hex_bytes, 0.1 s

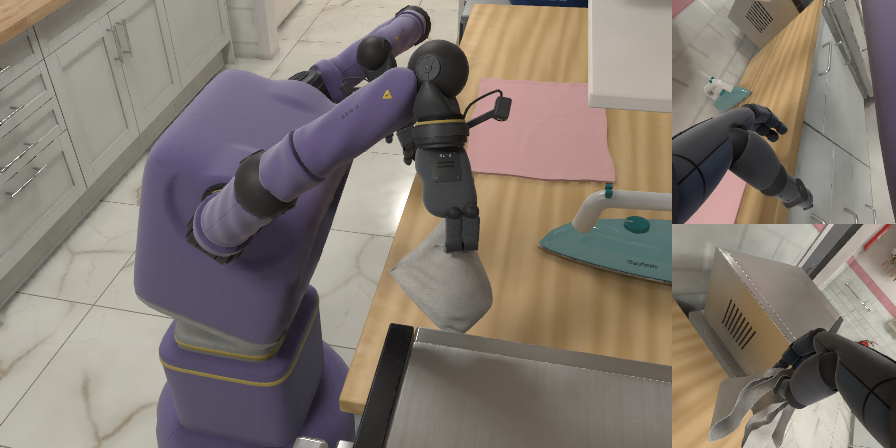R 114 543 670, 0 100 6, 1 6 -100, 0, tips 17 35 103, 26 48 105, 7 48 105. L 88 784 1286, 9 99 6, -47 -1 88, 75, tips 17 5 106, 26 -86 107, 7 -86 107. Camera 1730, -4 61 79, 100 6 0

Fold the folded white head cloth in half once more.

7F77D08057E880778EFFF80080080080080080080080080080080080080080080017D800800800800800800800800800
